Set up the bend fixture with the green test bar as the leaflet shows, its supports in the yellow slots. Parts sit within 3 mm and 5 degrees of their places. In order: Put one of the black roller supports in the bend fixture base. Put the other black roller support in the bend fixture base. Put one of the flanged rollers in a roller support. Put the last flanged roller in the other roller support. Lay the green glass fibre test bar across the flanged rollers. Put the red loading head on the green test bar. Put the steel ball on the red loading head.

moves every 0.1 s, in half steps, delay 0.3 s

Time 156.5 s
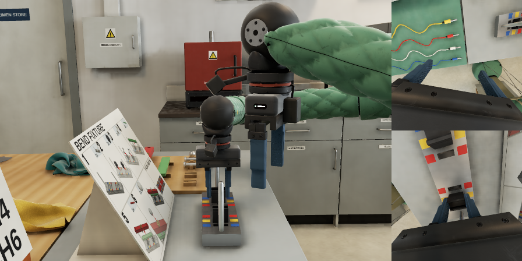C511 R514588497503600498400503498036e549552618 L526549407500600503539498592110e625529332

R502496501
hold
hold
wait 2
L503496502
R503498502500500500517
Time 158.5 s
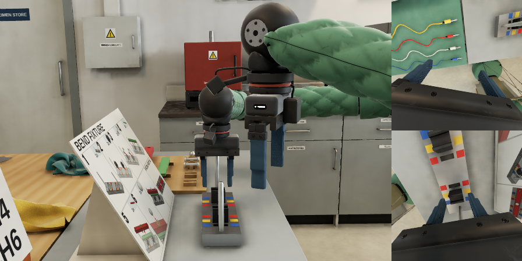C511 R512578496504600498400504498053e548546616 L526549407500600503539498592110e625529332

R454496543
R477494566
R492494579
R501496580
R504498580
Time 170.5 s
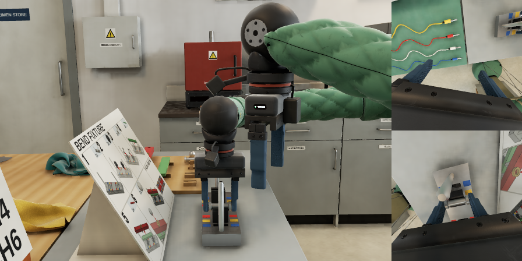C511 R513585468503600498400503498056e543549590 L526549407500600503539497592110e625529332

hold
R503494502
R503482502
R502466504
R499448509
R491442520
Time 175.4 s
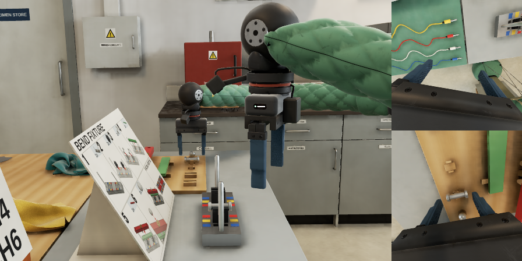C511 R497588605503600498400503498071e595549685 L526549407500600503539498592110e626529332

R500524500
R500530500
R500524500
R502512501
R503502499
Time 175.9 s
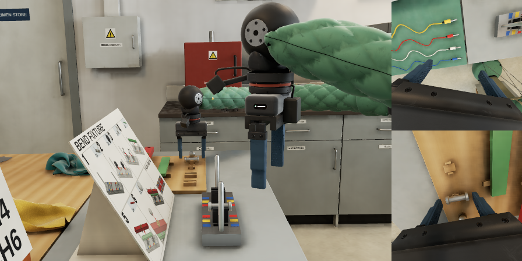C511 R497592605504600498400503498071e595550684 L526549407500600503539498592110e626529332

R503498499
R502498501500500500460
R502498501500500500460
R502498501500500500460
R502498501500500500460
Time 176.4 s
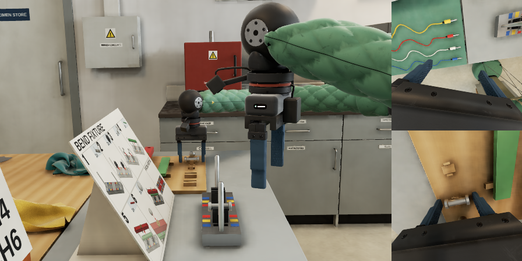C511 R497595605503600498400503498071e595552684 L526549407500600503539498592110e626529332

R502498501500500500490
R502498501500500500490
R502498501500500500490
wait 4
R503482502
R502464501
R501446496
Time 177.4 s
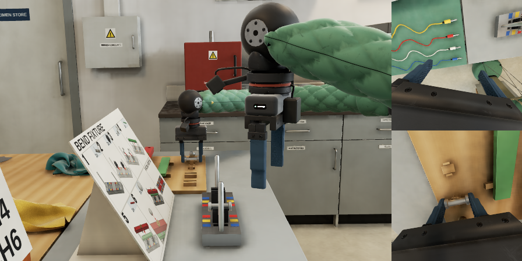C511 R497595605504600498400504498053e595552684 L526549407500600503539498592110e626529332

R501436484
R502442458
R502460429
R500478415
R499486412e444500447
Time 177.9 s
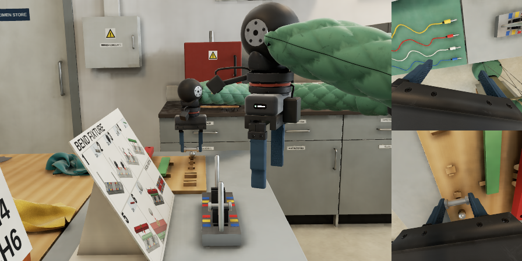C511 R497583602503600498400503498053e593548683 L526549407500600503539498592110e626529332

R500490415e449494451
R500490415e446500444
R499488412e447504442
R498488414
R500490415
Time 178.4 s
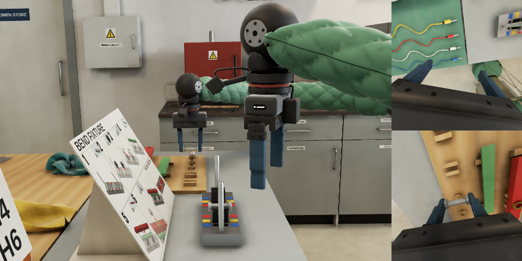C511 R496579579504600499400504498053e581546673 L526549407500600503539497592110e626529332

R501488413
R501488413
R501488413
R501488416
R501488413
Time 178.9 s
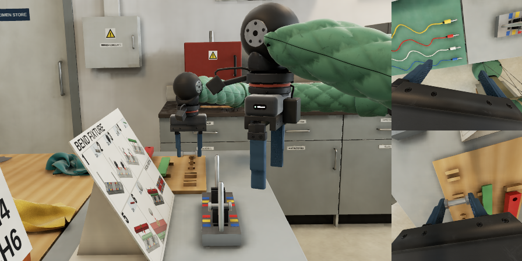C511 R495577554504600499400504498053e568546658 L526549407500600503539497592110e626530332

R501490416
R502490412
R502488412499500502500
R500488411
R499490412
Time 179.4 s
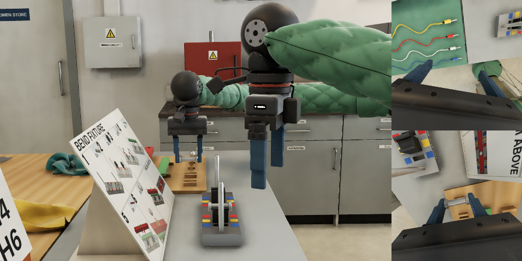C511 R495574529504600499400504498053e557545640 L526549407500600503539497592110e625530332

R502490415
R515490418
R531492429
R560496458
R578500488
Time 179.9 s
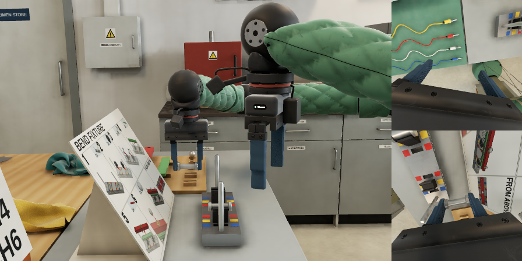C511 R495572504504600499400504498053e549543619 L526549407500600503539497592110e625530332

R577512504
R562524508
R534530506
R513530502
R503518499
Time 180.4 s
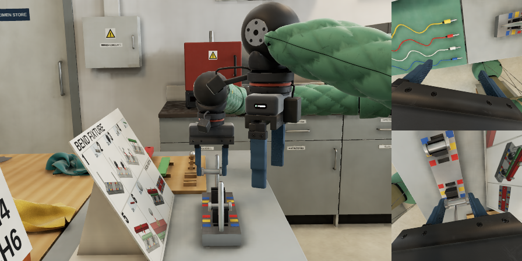C511 R511574497502600498400502498053e547544616 L526549407500600503539498592110e625529332

hold
R502496504
hold
hold
hold
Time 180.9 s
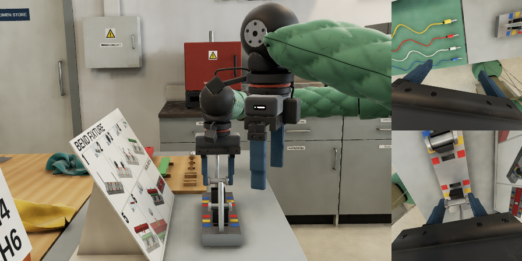C511 R514580497503600498400503498053e548548617 L526549407500600503539497592110e625529332

hold
R502498501
R503500502
R503502502
R503504502
R501504503
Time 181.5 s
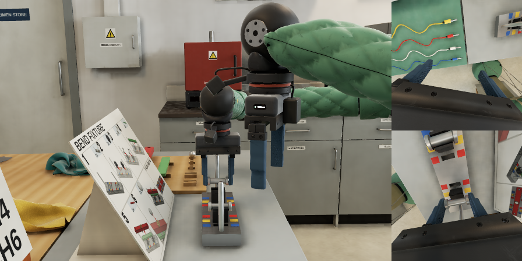C511 R514580497503600498400503498053e548548618 L526549407500600503539497592110e625529332

R501504503
R503504502
R504506501
R502506501
R502504501
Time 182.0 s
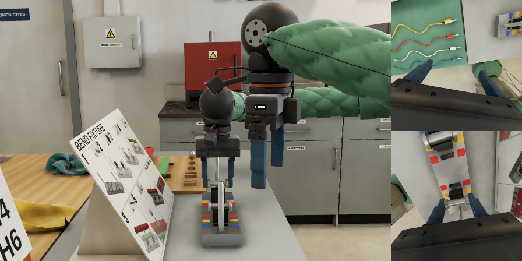C511 R514582497503600498400503498053e548549618 L526549407500600503539497592110e625529332

R503504502
R503504502
R501504503
R501502503
R502502501
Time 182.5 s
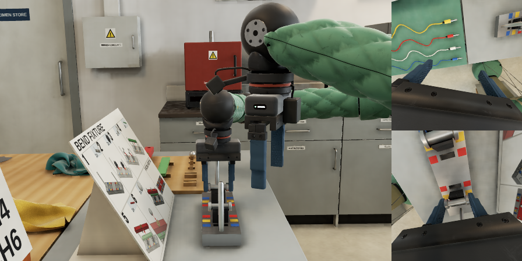C511 R514585497503600498400503498053e548551618 L526549407500600503539497592110e625529332

hold
hold
R502496501
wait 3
R503498502500500500516
hold
hold
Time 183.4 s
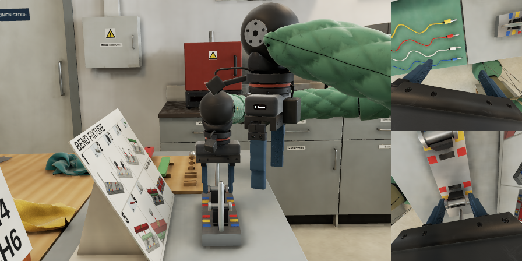C511 R514585497503600498400503498053e549551618 L526549407500600503539497592110e625530332

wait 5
R502496504
hold
hold
hold
R502484501
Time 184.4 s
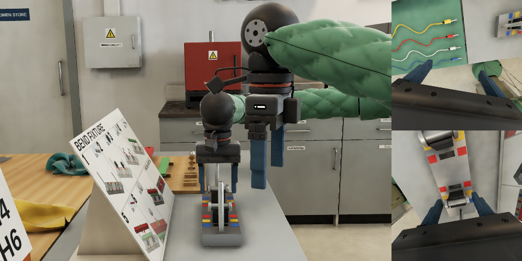C511 R514585497503600498400503498069e549551618 L526549407500600503539497592110e625529332

R499468502
R493452500
R481444499
R455454499
R433472503
R424488512
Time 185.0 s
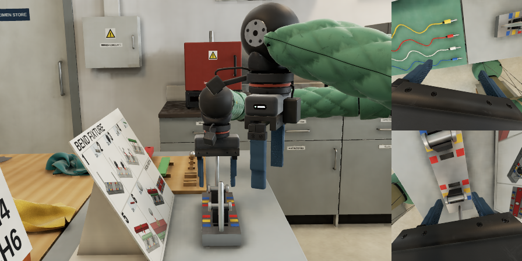C511 R512578497503600498400503498069e548546617 L526549407500600503539498592110e625529332

R425494524
R451496551
R481494574
R495494586
R500496589499500502480
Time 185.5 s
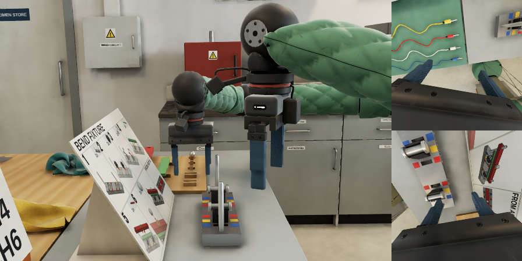C511 R495573499504600499400504498069e547543613 L526549407500600503539497592110e625529332

R500500585
R499500584
R494500583
R492498584
R484500584
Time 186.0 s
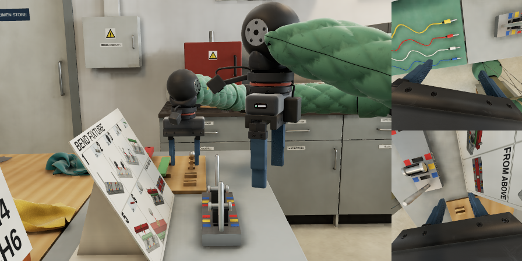C511 R492573521503600498400503498049e553544631 L526549407500600503539498592110e625529332

R477504581
R472506585
R471504582
R471504582
R472504580
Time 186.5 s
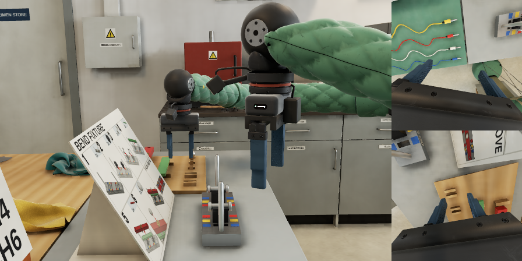C511 R488574544503600498400503498049e560545646 L526549407500600503539498592110e626530332

R472504580
R471506582
R471508582
R470512576
R478526558
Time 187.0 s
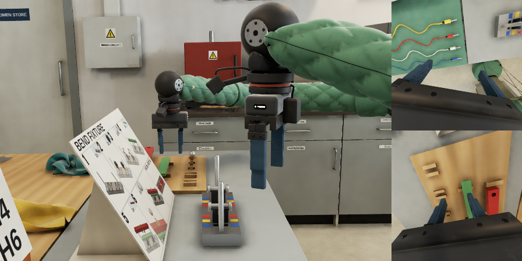C511 R480576566503600498400503498049e567545656 L526549407500600503539497592110e626530332

R488542535
R495544518
R501534506
R502516501500500500500
hold
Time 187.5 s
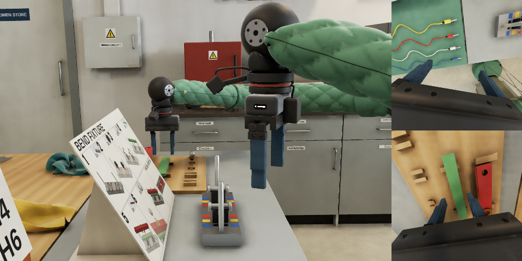C511 R473583583503600498400503498049e571548661 L526549407500600503539498592110e626530332

hold
hold
R504512501
R504524501
R504528501
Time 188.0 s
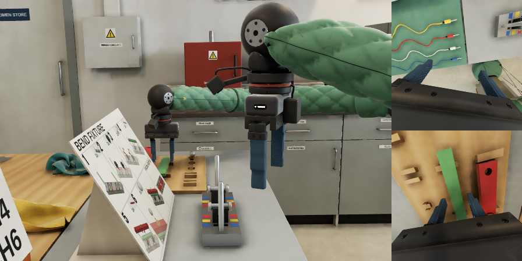C511 R472588584503600498400503498049e572550662 L526549407500600503539497592110e626530332

R504526501
R503516499
hold
hold
R503498502500500500460
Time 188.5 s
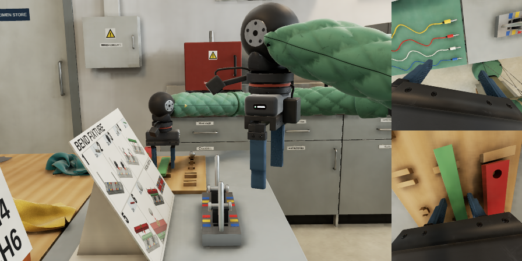C511 R473595584504600498400504498049e572553662 L526549407500600503539497592110e626530332

R503498502500500500460
R501498503500500500460
R501496503500500500471
hold
hold
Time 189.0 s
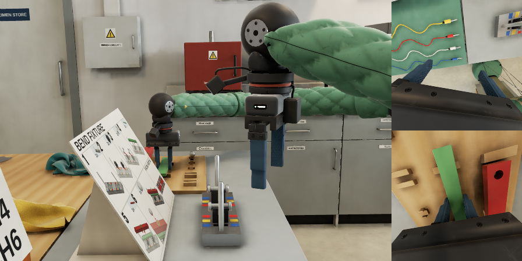C511 R473595583504600498400504498029e572553662 L526549407500600503539497592110e626530332

R503482502
R504466501
R503448499
R505436496
R517434482
R531438465
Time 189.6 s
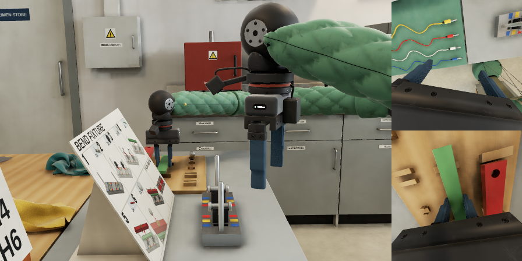C511 R473592583504600498400504498029e572552662 L526549407500600503539497592110e626530332

R541446453e485480483
R545456448e487482484
R549460446
R549462446
R548460443
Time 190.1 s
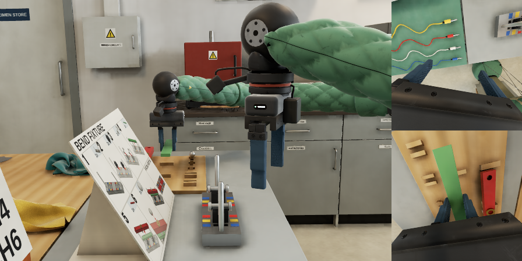C511 R478576576503600498400503498029e571545661 L526549407500600503539497592110e626530332

R548462443
R547464442e482466476 Le487504505
R546466439e482456473
R538472437e476478464
R531482429e468496451
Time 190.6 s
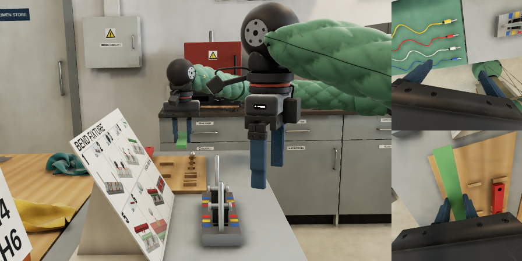C511 R491566560503600498400503498029e568541658 L526549407500600503539497592110e626530332

R526488426e465496445
R523494424e466496443
R520494424e466500440
R520494421e467502439
R520492421
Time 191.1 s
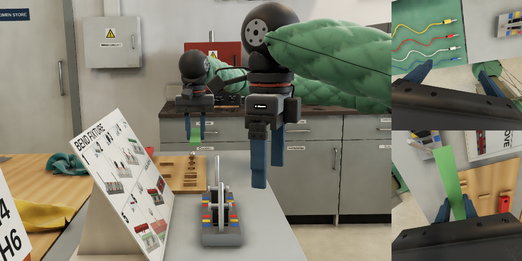C511 R501560539504600499400504498029e561533646 L526549407500600503539497592110e625530332

R518494420
R518492420
R520496424
R520494424
R520492421
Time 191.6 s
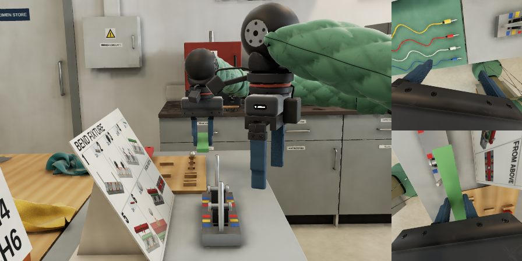C511 R505559518504600499400504498029e554532633 L526549407500600503539497592110e625530332

R520494424
R520496424
R519498429
R517502439
R511512462
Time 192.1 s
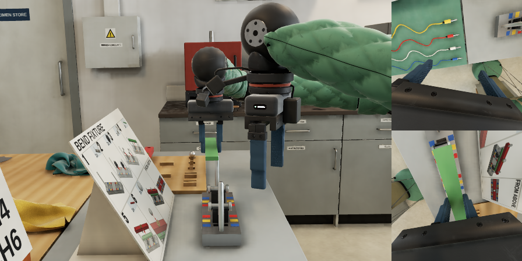C511 R510559496504600499400504498029e548530615 L526549407500600503539497592110e625530332

R506520485
R504512498
hold
hold
hold
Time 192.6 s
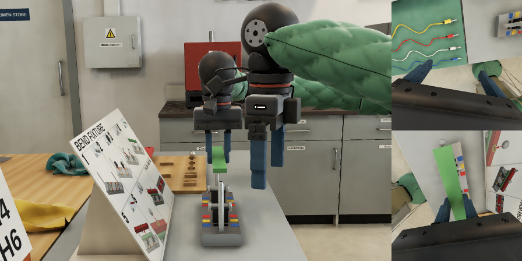C511 R513563482504600499400504498029e545532604 L526549407500600503539497592110e625530332

R502502501
R501510503
R502520504
R502524504
R503530502
